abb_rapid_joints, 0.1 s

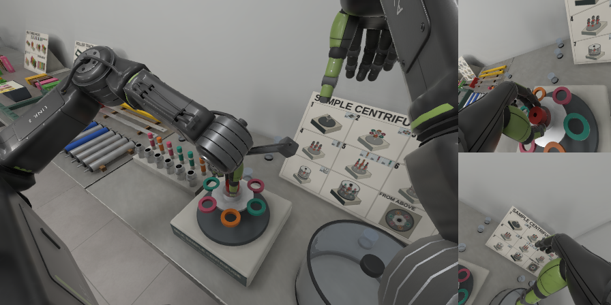R joints 131 34 -84 70 -89 99 -144, 521 -212 421, 0 0 -100, 100 0 0, 96, tips 15 -12 123, 21 106 124, 4 106 125, -13 107 122, -28 104 102. L joints 120 -7 -100 86 94 -106 132, 427 -65 170, 0 0 -100, -70 -71 0, 29, tips 15 -22 124, 24 -67 125, 6 -67 126, -10 -41 66, -21 -39 59. Torso joints 330. Base. Camera 164 -307 550, 57 54 -62, 67 -74 -3
T_ROB_R: MoveAbsJ [131.2,34.1,-84.4,70.2,-89.4,98.7,-143.8], vmax, fine, tool0;
T_ROB_R: g_MoveTo 96.0;
T_ROB_R: Set_thumb [14.9,-11.9,123.1];
T_ROB_R: Set_index [21.1,105.6,124.2];
T_ROB_R: Set_middle [3.9,106.2,125.3];
T_ROB_R: Set_ring [-12.6,106.7,121.6];
T_ROB_R: Set_little [-28.2,104.4,102.2];
T_ROB_L: MoveAbsJ [119.9,-6.9,-99.6,86.5,93.7,-105.7,132.1], vmax, fine, tool0;
T_ROB_L: g_MoveTo 29.3;
T_ROB_L: Set_thumb [15.3,-22.5,124.4];
T_ROB_L: Set_index [23.8,-66.9,125.4];
T_ROB_L: Set_middle [6.1,-66.7,125.8];
T_ROB_L: Set_ring [-10.3,-40.5,65.7];
T_ROB_L: Set_little [-21.0,-39.4,59.5];
Set_torso [330.3];
Set_base [0.0,0.0,0.0];

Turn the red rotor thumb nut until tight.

T_ROB_L: MoveAbsJ [119.9,-6.9,-99.6,86.4,93.8,-105.7,132.1], vmax, fine, tool0;
T_ROB_L: g_MoveTo 10.2;
T_ROB_L: Set_thumb [17.8,-51.4,114.9];
T_ROB_L: Set_index [22.2,-54.8,121.4];
T_ROB_L: Set_middle [5.7,-53.4,119.7];
T_ROB_L: Set_ring [-10.3,-40.5,62.7];
T_ROB_L: Set_little [-21.0,-39.4,56.5];
Set_base [0.0,0.1,0.0];
